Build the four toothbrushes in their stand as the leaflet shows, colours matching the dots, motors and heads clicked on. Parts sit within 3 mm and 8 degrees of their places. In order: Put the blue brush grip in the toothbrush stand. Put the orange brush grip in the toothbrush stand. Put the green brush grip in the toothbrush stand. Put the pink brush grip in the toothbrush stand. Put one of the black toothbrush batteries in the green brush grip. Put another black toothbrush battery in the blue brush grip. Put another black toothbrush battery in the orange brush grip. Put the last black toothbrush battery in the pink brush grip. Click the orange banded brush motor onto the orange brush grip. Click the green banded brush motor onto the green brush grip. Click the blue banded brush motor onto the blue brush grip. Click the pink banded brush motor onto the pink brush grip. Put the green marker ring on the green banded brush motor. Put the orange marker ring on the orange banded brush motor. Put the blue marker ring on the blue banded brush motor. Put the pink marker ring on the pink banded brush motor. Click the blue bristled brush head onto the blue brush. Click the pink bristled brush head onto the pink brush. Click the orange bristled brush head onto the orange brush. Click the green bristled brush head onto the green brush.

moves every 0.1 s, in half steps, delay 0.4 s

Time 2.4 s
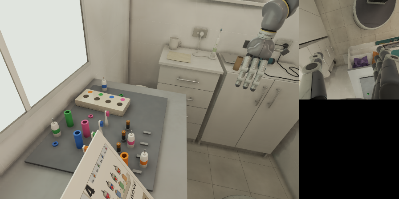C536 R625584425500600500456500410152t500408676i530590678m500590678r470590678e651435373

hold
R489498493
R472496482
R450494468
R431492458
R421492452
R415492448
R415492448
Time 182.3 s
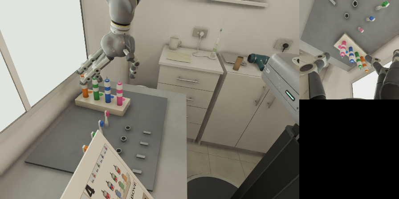C536 R479582394488598513410495456105t500430676i530624657m500558678r470624657e549441360

R487520457493522499500t500510500m500488500
R490522458493522499500t500510500m500488500
R492522458494524501500t500511500m500488500
R490522458494524501500t500512500m500494500
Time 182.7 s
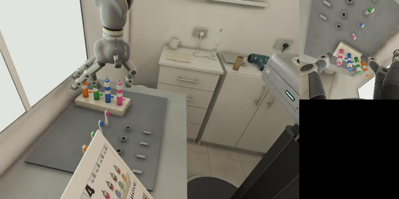C536 R476585383493599510403495476079t500440676i530624657m500543678r470624657e544445354

R489526457494524501500t500512500m500495500
R489528457494524501500t500512500m500496500
R491526460494520501500t500512500
R491524467495518502500t500512500
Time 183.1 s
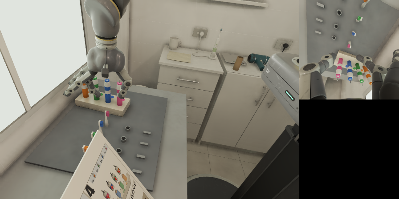C536 R474590375495600506400495492057t500450676i530624657m500531678r470624657e541448351

R493524475496514502500t500502499m500496499
R497522484498508501500t500507498i500496504m500487496r500497503
R499516492498504501500t500502500i500501500m500499500r500500499
R501512497t500507499i500497502m500493498r500498501
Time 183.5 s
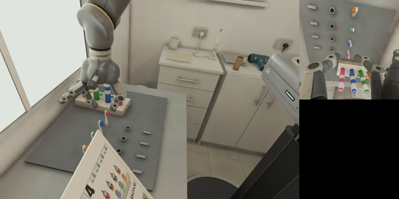C536 R471596365495600502401495512037t500465676i530624657m500525678r470624657e537453346

R501508502t500501501i500501498m500507502r500502498
Rt500501500i500501499m500501500r500501499
Rt500501501i500503497m500506502r500502499
Ri500503497m500504501
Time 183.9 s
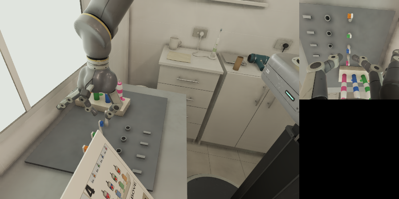C536 R470600361495600501402495518024t500470675i530623658m500517676r470623659e535455345

Ri500505496
R500504500t500501500i500505496
R499512498i500508493
R499520498i500504496
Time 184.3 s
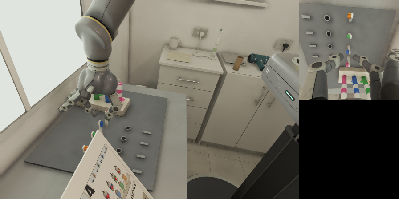C536 R470601362495600501402495518026t500472676i530620661m500521678r470625657e535456346

R498526501
R501528502
R500526500
R500522500
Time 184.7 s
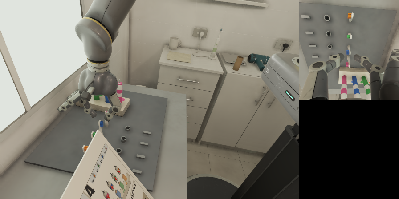C536 R470603361495600501402495518027t500473676i530624657m500524678r470625657e534457346

R500516500
R500508500
hold
hold
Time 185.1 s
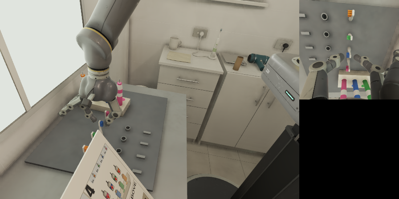C536 R470609361495600501402495518027t500473676i530625657m500524678r470625657e531461346

hold
Rt500505500m500495500
hold
Rt500505500m500495500
